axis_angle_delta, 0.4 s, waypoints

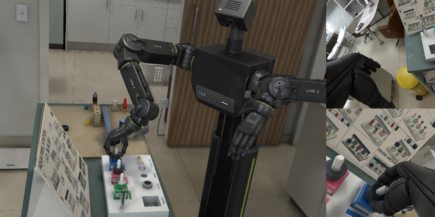R 552 -90 98, 0 1 -100, 76 -65 0, 25, tips 11 19 104, 20 57 105, 5 56 105, -9 36 47, -18 35 43. L 453 345 289, 0 0 -100, -100 0 0, 81, tips 13 10 103, 18 -89 104, 3 -90 105, -11 -90 102, -24 -88 86. Base. Camera 1403 860 836, -69 -61 -39, -69 71 11

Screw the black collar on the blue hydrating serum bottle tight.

right position: 0.0 -0.1 0.0; rotation: -0.08 0.05 -1.00 5.1; gripper: 1.0; thumb: 0.4 2.0 -0.6; index: -0.2 -1.2 -0.4; middle: 0.0 -0.8 -0.3; ring: 0.0 0.0 0.0; little: 0.1 -0.1 0.1
left position: 0.1 -0.1 0.0
base: 0.0 0.0 0.0
